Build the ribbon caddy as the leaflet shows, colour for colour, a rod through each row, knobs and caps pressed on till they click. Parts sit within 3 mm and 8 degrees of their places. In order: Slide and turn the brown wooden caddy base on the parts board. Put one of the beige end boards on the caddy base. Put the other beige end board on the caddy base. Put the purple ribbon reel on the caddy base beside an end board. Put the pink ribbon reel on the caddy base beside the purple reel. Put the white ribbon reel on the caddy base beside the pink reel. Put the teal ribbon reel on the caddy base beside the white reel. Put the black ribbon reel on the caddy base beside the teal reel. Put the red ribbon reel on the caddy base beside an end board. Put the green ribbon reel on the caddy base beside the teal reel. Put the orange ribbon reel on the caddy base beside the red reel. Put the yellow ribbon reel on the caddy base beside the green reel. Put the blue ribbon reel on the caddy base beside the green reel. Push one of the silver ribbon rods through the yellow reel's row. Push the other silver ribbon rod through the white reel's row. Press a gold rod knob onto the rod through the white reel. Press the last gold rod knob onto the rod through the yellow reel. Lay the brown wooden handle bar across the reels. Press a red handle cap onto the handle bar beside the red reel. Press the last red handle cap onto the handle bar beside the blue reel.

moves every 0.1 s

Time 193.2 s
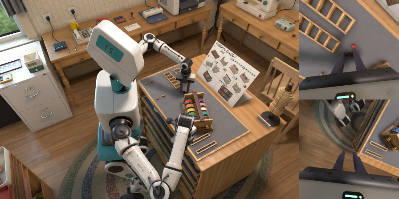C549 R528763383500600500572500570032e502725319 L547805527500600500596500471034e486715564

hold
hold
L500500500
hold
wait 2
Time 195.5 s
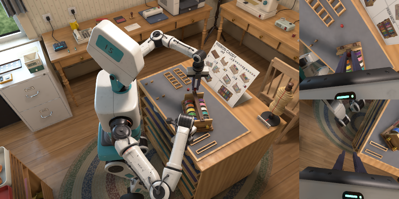C549 R528763383500600500572500570032e502725319 L560769498500600500600500497018e502699545

L499502501501506500500
L500504501501513500500
L500504501500515500500
L500504501500514500500
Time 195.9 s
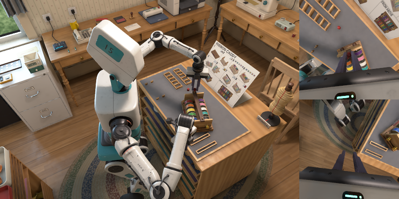C549 R528763383500600500572500570032e502725319 L560770499500600500598500479018e502700546

L500505501500510500500
L500506500500505500500
L500505500500502500500
L500505500
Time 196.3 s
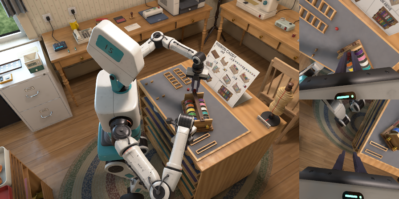C549 R528763383500600500572500570032e502725319 L560772499500600500596500472018e502701546

L500505500
L500506501
L500506501
L500505500
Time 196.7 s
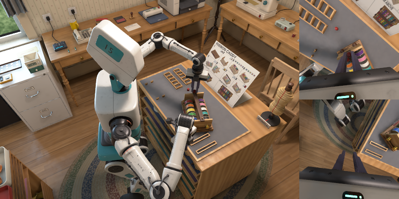C549 R528763383500600500572500570032e502725319 L560774499500600500596500472018e502702546

L500504500
hold
hold
L500500500500500500500
hold
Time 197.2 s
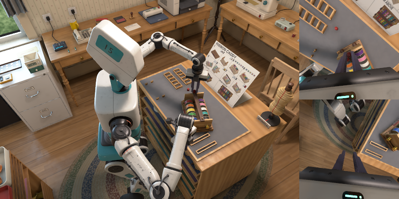C549 R528763383500600500572500570032e502725319 L560774499501600500596500472018e502702546

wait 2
L501500500500500500515
L501500500500500500513
hold
L500501500
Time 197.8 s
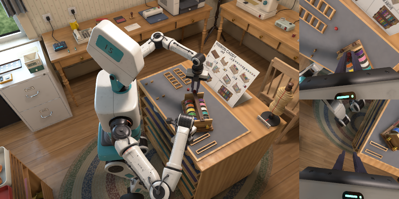C549 R528763383500600500572500570032e502725319 L560774499501600500596499472030e502702546

hold
hold
hold
hold
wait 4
